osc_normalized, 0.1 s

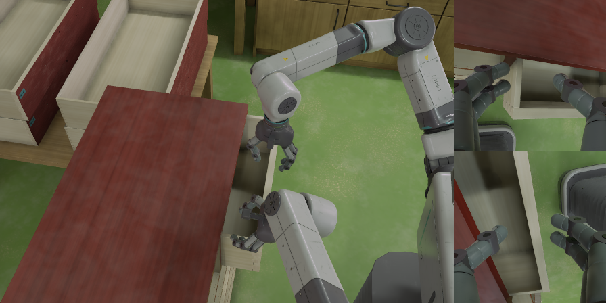R 508 -231 1118, 0 0 -100, -99 13 0, 50, tips 0 -36 145, 12 31 146, -12 31 146. L 552 -24 1126, 60 -24 -77, 1 -95 31, 50, tips 0 35 146, 12 -31 146, -12 -31 146. Camera 497 511 2077, 10 -61 -78, -98 -18 1

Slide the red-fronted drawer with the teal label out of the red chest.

[0.007, -0.004, -0.039, 0.004, -0.002, 0.060, 0.21, 0.000, 0.000, 0.000, 0.000, 0.000, 0.000, 0.000, 0.000, 0.000, -0.001, -0.009, -0.049, -0.014, -0.031, 0.011, 0.20, 0.000, 0.000, 0.000, 0.000, 0.000, 0.000, 0.000, 0.000, 0.000]
